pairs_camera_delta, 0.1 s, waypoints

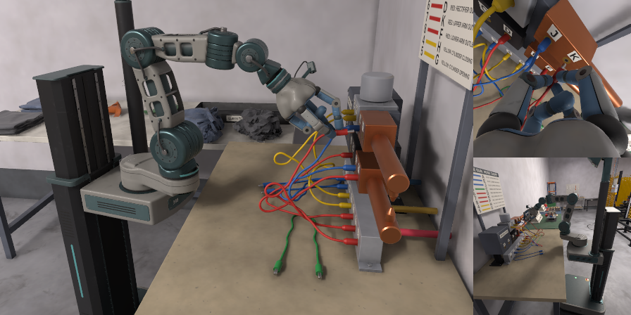R 226 -65 991, 73 67 14, -17 38 -91, 3, tips 0 -11 158, 24 0 157, 0 10 157, 23 0 98. Base. Camera 601, -2 -93 -38

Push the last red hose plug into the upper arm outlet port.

position x=+8 y=-6 z=-2 rotation rx=+1.2 ry=-1.7 rz=+6.7 grip=-3 thumb thumb_x=+0 thumb_y=+14 thumb_z=-7 index index_x=-3 index_y=+0 index_z=-1 middle middle_x=+0 middle_y=-15 middle_z=-8 ring ring_x=+0 ring_y=+0 ring_z=+1 | base forward=+0 left=+0 turn_left=+0.0
